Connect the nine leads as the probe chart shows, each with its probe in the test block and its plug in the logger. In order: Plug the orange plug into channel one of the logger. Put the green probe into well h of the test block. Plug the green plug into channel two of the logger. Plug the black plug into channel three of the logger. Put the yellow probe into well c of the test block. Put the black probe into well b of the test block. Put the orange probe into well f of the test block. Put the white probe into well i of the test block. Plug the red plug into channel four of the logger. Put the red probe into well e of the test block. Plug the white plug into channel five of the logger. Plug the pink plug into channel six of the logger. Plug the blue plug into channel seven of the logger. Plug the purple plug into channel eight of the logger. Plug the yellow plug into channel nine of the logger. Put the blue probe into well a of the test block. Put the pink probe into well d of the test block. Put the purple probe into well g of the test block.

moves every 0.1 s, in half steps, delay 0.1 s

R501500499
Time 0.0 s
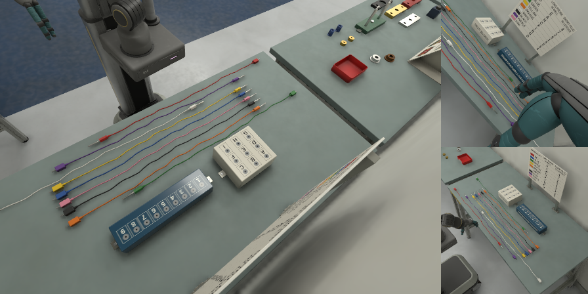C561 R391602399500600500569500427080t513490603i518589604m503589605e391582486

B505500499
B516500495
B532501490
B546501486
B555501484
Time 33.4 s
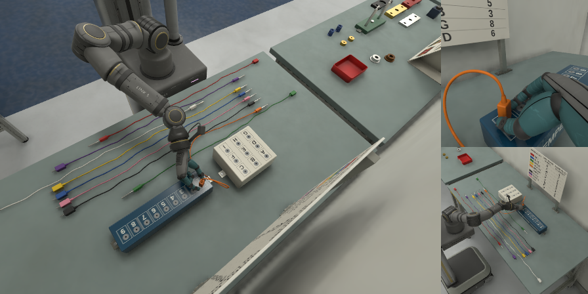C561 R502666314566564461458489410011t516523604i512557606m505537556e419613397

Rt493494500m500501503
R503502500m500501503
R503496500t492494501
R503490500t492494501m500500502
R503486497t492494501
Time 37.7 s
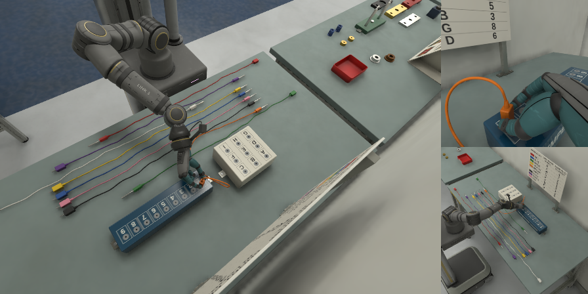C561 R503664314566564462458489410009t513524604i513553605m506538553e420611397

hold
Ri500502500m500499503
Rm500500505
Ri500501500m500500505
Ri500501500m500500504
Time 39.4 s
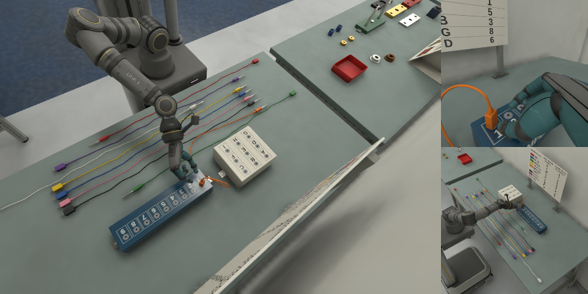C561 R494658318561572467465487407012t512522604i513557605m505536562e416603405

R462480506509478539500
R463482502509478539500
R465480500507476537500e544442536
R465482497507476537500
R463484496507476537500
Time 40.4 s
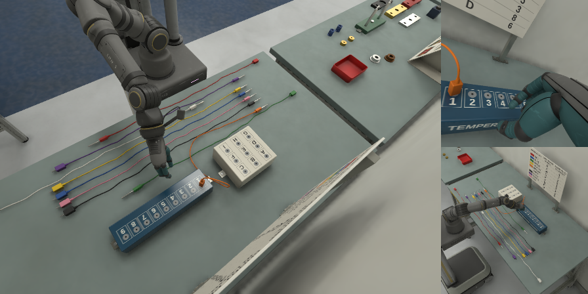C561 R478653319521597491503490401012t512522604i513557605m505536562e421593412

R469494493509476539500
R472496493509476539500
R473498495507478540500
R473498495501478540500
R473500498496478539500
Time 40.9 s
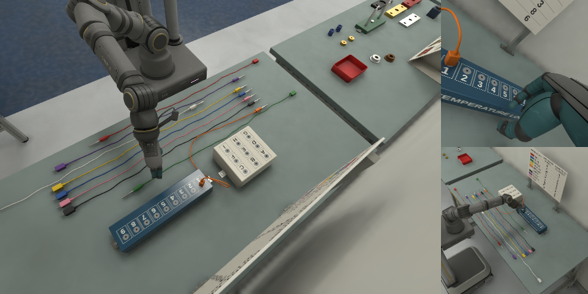C561 R471652318495600497521498402012t512522604i513557605m505536562e421595409

R472504499490478536500
R472508502486478535500
R473514500483478535500
R473520500483476535500
R473526500483476535500
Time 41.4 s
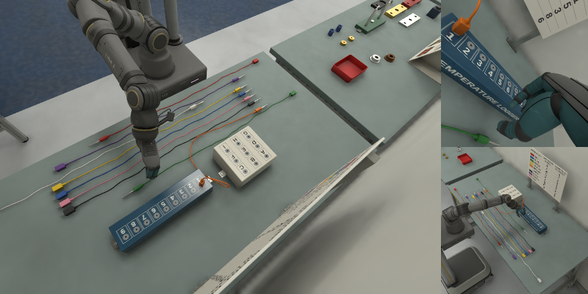C561 R464654317472595485537497407012t512522604i513557605m505536562e423592411

R475530499483476535500
R473534498483478535500
R476538498483478535500
R477544496483478535500
R479548495483478535500
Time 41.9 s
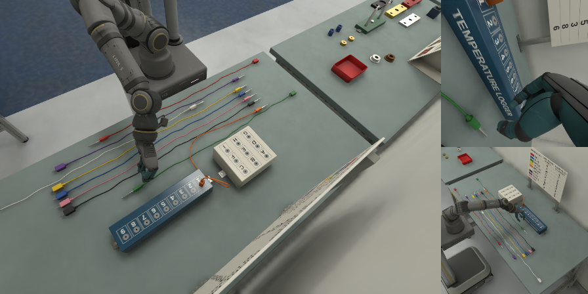C561 R458661317453583468552497415012t512522604i513557605m505536562e424590412

R479554489485480531500
R479560487488484525500
R485558487492488518500
R488550490
R493532493
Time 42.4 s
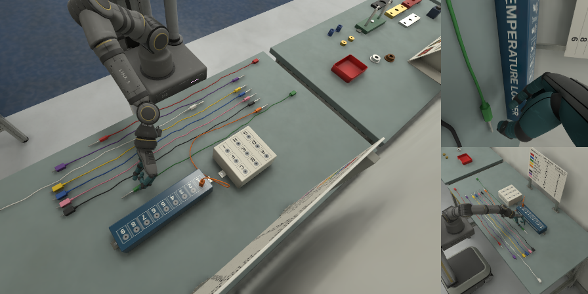C561 R454672314444571457562500421012t512522604i513557605m505536562e422596407

R497518497
hold
hold
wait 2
R499504499
R497510497
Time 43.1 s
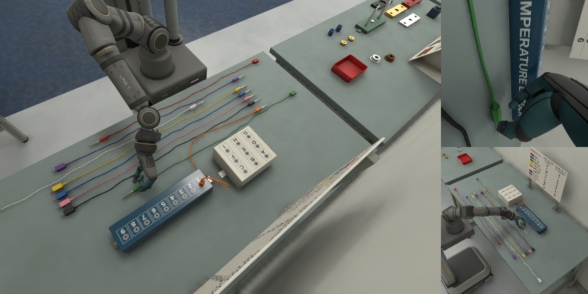C561 R454674314444571456562500421012t512522604i513557605m505536562e422597406

R496520496500498500500
R496528496
R497528497
R499524499
hold
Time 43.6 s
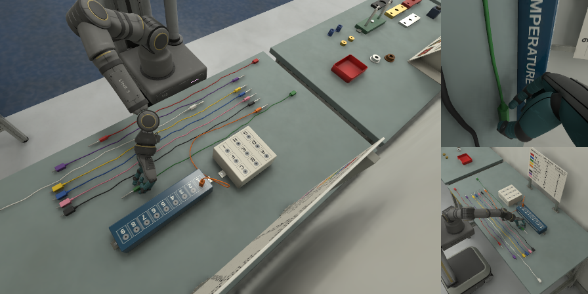C561 R453678313445571456562500422012t512522604i513557605m505536562e420601404

hold
R500508500
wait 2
R500506500t501501500i500499500
R500504500t501507499i501493499m500500499
Rt502513497i502487497m500500497
Rt502516496i503483495
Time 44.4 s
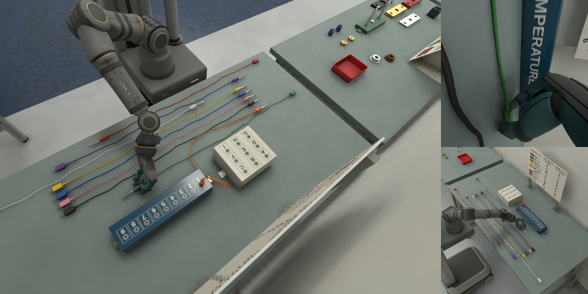C561 R453679313445570455563500422008t512525604i512556605m506536562e420601404

Rm500500497
Rt501511497i502486496m500500497
Ri502486495
Rt501512496m500500497
Ri503486495
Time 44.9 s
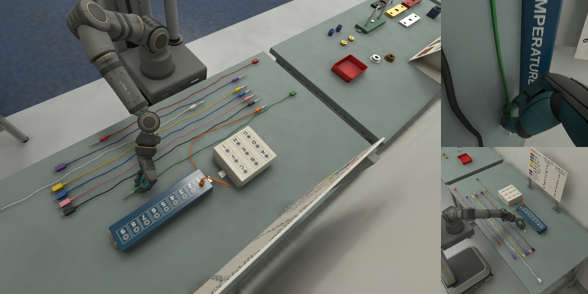C561 R453679313445570455563500422001t513529603i513551605m506536557e420601404

Rm500500497
R500502500
R501496501
R501488501t502513496m500501499
R501476504e509478513
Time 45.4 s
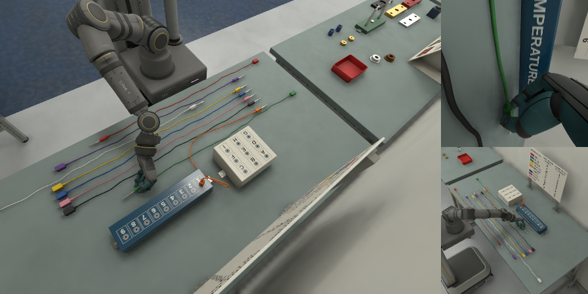C561 R453678313445570456562500422001t513529603i514550605m506536554e420600404

R503464506t502508497i500492497m500501499
R505454506t501504499i499496499
R507458504
R506470503
Rt500506498
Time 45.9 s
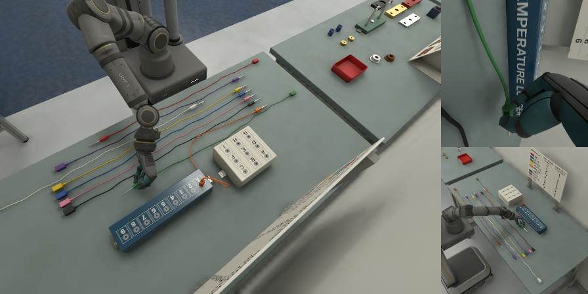C561 R454671314445571456563500422003t514528604i513551605m506538553e422595408

hold
hold
hold
R504488504502504496500
R508476512505508490500
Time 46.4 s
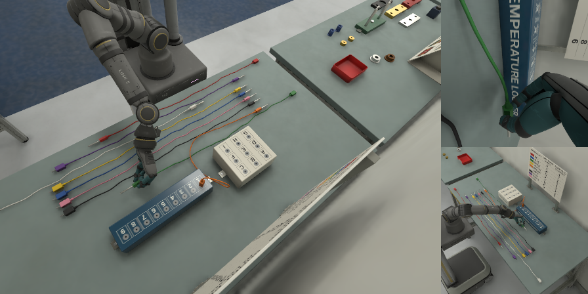C561 R454670314445571456563500422003t514529604i513551605m506538553e423594409

R515458522508516485500
R522446529509522481500
R524438532512526478500e528460536
R524436532514528476500
R527438529514528476500t500506498i501493498
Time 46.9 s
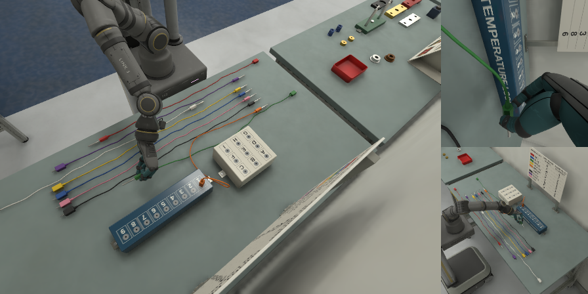C561 R457661319449579467552498415003t514529604i513551605m506538553e427587415

R530444529512528475500i501494499m500500501
R530452529512526475500
R530458529512526475500
R530462529512526475500
R530466529509528475500
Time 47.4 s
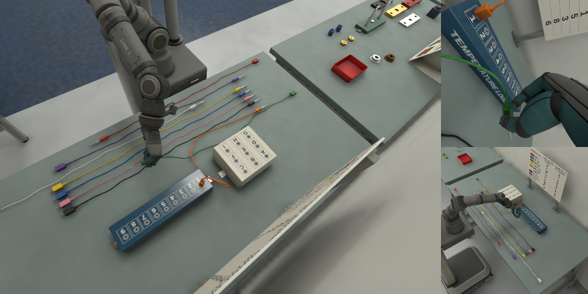C561 R464651326459589483534498406002t513529604i513551606m506538554e429584419

R531472531507528475500
R533474532502528473500
R533478532500528473500
R534478531497526473500
R536480530497526473500t499506499i501493498
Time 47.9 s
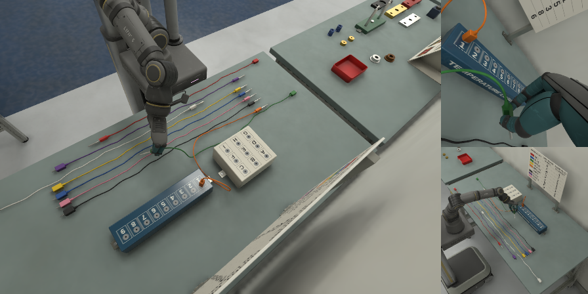C561 R470645333474596492515496401002t513529604i513551606m506538554e431581424

R537480528497526473500
R533482529497528473500
R533482532497528473500
R533484532497528473500
R536486530497528473500
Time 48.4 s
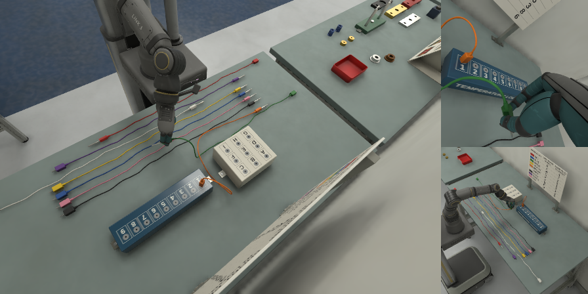C561 R478641339491599493495492400002t512529604i513551605m506538554e435577430

R536488527497526473500
R539488524497526473500
R539490524497526473500
R540490525497528473500
R539492527497528473500
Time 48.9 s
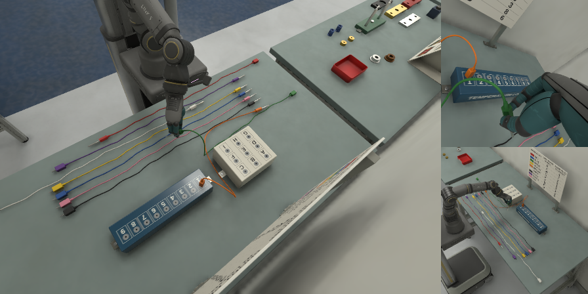C561 R486639345509599490474493404002t512529604i513551605m506538554e439576435

R540492528497528473500
R541494527497526473500
R542496524495526472500t501507498
R543498523495526472500
R545500521494528473500
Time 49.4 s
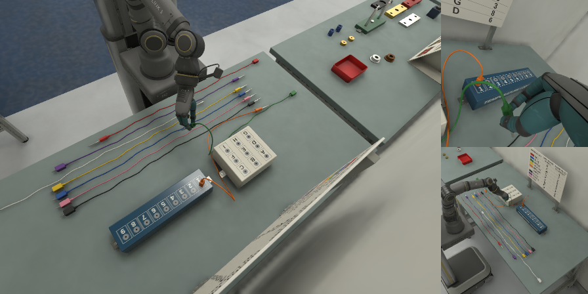C561 R495638350525595484455497411002t512529604i513551605m506538554e441575438

R549500523491528478500
R554500523488530481500
R563500521485530484500
R569502518482530484500
R576506514482530484500
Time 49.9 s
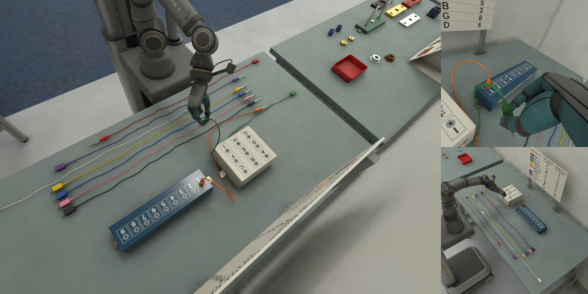C561 R506637354535589470438498422002t513529604i513551605m506538554e451574441

R580506510482530484500t501508497i501491497
R579506503482532484500i501492498m500500499e622520540
R577504497482532484500t501509497i501491497
R571504491482530484500t502511496i502489496
R563508485482530484500t502512496i502487496
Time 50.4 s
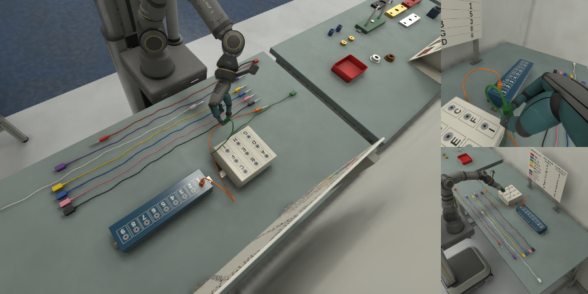C561 R522638355535580452422497438002t513530604i513551605m506538553e474578448

R552518479485526487500t501514495i502486495
R542528475486522488500t501515494i502485494
R531534477492514491500
R520534481
R510524488t501512496i502488496
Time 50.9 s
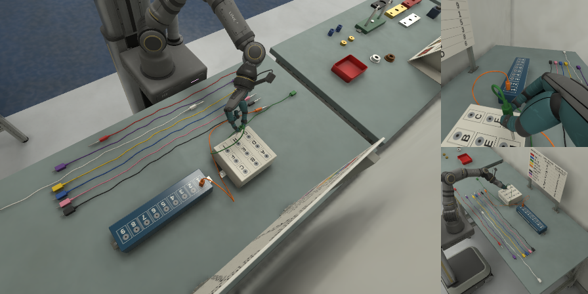C561 R532642351533572439412499452001t513530604i513550605m506538553e489586449

Rt500507498i501492498
R500504497t500506498i501494498
hold
hold
Rm500500501
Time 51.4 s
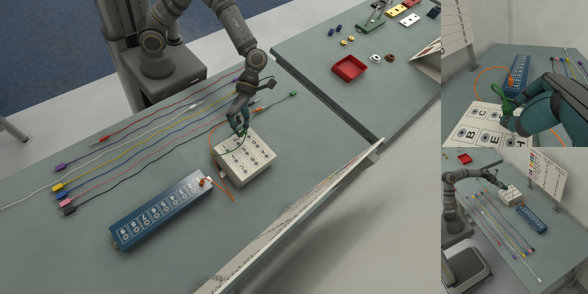C561 R533645350533572439412500452002t513529604i513551605m506537553e491587448

hold
R497498497
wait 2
R499500499497500500500
R499502501493500498500
R497506503486500497500
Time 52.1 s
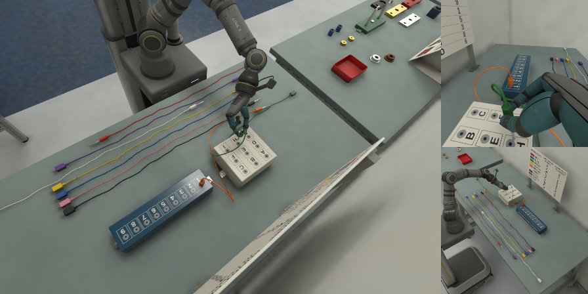C561 R532645350533571438412499452002t513529604i513551605m506538553e491587449

R497510503480500494500
R497514503478502494500
R499514501478500494500e528528536
R497516500482500495500
R499516499e527530529
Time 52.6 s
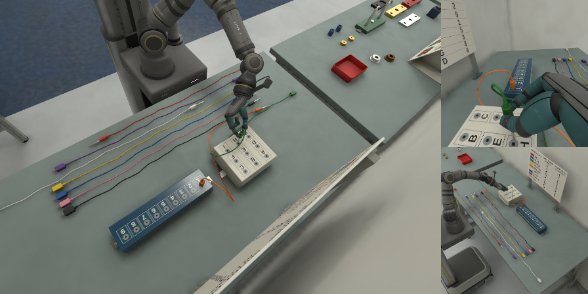C561 R532647350536560429412496452002t513529604i513551605m506538553e495591455

R499514499493500498500
R500510500
hold
hold
hold
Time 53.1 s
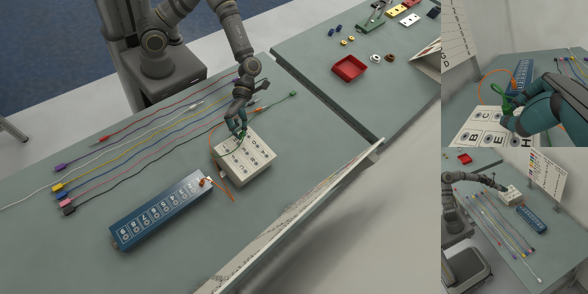C561 R532649350536557427412495452002t513529604i513551605m506538553e497594458

hold
R500502500e505508506
R501504501
R503506500e511514512
R503508500t499508498i501491498
R500510497t499510497i502490497m500500499e514516509
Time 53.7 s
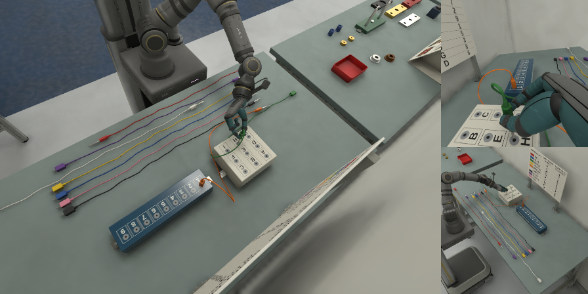C561 R533649351536557427412495452002t514530604i513551605m506538553e499595459

R500512497t499511496i502488496
Rt500509497i502490496
Rt500509497i501491497
Rt500510497i501491497
Rt501511496i501490496
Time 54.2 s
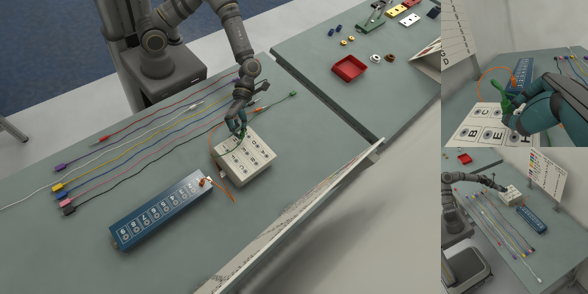C561 R533651351536557427412495452000t513533603i514547605m506537553e500597460

Ri502488495
Rt501512495i502487495
Rt502520491i504480491m500500501e503506503
R499498499t503525487i505475486
R500496500t503526486i505474485e503508509
R503494506t504526486i506473485
